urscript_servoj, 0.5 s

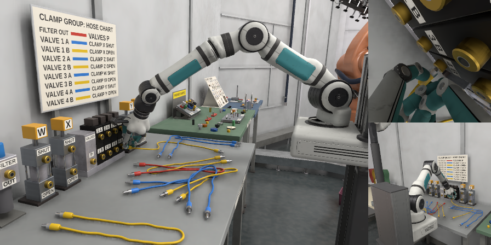R joints -24 50 74 -29 36 129, 772 243 60, 47 -11 -88, 7 -99 15, 15, tips 0 -13 143, -20 7 93, 12 16 147, -8 10 149, 12 4 124. Torso joints 670. Base. Camera 123 1132 393, 40 -89 -22, -91 -42 1
servoj([-0.4234, 0.8691, 1.2939, -0.5087, 0.6308, 2.2519])
rq_move(231)
set_thumb([0.000, -0.013, 0.143])
set_index([-0.020, 0.007, 0.093])
set_middle([0.012, 0.016, 0.147])
set_ring([-0.008, 0.010, 0.149])
set_little([0.012, 0.004, 0.124])
set_torso([0.670])
set_base([0.000, 0.000, 0.0000])

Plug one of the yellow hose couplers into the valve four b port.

servoj([-0.4209, 0.8824, 1.2700, -0.5068, 0.6335, 2.2480])
rq_move(254)
set_thumb([0.000, -0.015, 0.140])
set_index([-0.020, 0.007, 0.094])
set_middle([0.013, 0.017, 0.147])
set_ring([-0.002, 0.003, 0.145])
set_little([0.013, 0.004, 0.124])
set_base([0.000, 0.000, -0.0001])
